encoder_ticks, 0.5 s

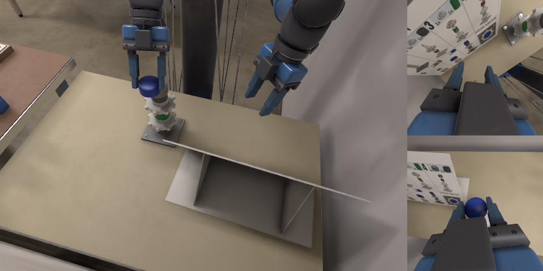R joints -9 -28 138 -11 -77 18, 378 -209 281, 56 -10 -82, -17 -99 0, 50. L joints -19 8 111 12 -110 -48, 460 39 278, 8 -23 -97, -95 -32 0, 50. Torso joints 842. Base. Camera 807 -170 689, -54 13 -83, 16 99 6
1945,1732,3619,1925,1171,2251,50,1831,2142,3308,2183,796,1507,50,842,0,0,2048

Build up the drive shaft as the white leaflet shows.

1704,1663,3626,1731,1103,2631,41,1831,2142,3308,2183,796,1507,50,842,0,0,2048
